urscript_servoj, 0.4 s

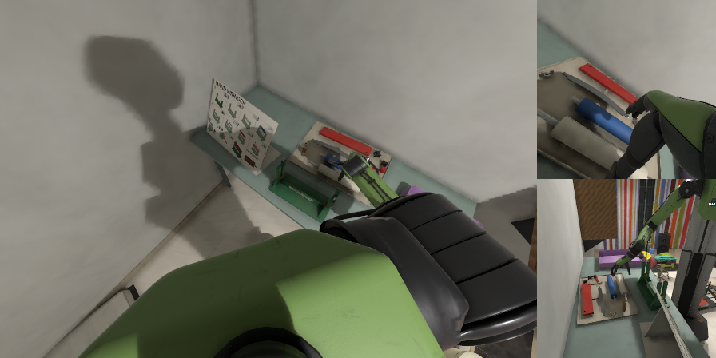R joints -15 40 97 -62 69, 387 -472 119, 2 -7 -100, 61 -79 6, 96, tips 16 -12 123, 24 104 125, 6 106 126, -10 40 66. Torso joints 855. Base. Camera 109 -19 828, 42 -13 -90, -29 -96 0
servoj([-0.2598, 0.6958, 1.6865, -1.0894, 1.2110])
rq_move(0)
set_thumb([0.016, -0.012, 0.123])
set_index([0.024, 0.104, 0.125])
set_middle([0.006, 0.106, 0.126])
set_ring([-0.010, 0.040, 0.066])
set_torso([0.855])
set_base([0.000, 0.000, 0.0000])

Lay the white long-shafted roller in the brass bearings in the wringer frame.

servoj([-0.2637, 0.7028, 1.7040, -1.1042, 1.2171])
set_index([0.024, 0.106, 0.124])
set_middle([0.006, 0.107, 0.126])
set_torso([0.836])
set_base([0.000, 0.000, -0.0002])
